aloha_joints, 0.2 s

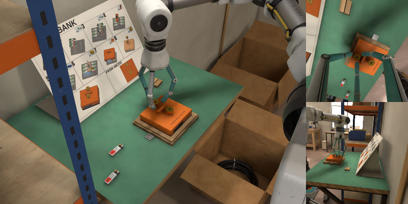R joints 114 55 -107 106 -81 85 61, 494 -215 917, 0 0 -100, -98 21 0, 35, tips 0 -24 199, 21 12 199, -21 12 200. Torso joints 280. Camera 94 429 1582, 40 -63 -66, -85 -53 -1
[1.986, 0.960, -1.875, 1.850, -1.413, 1.488, 1.064, 0.20, 0.000, -0.024, 0.199, 0.021, 0.012, 0.199, -0.021, 0.012, 0.200, 0.280]

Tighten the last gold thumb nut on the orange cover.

[1.957, 0.964, -1.842, 1.849, -1.426, 1.502, 0.464, 0.20, 0.000, -0.024, 0.199, 0.021, 0.012, 0.200, -0.021, 0.012, 0.200, 0.281]
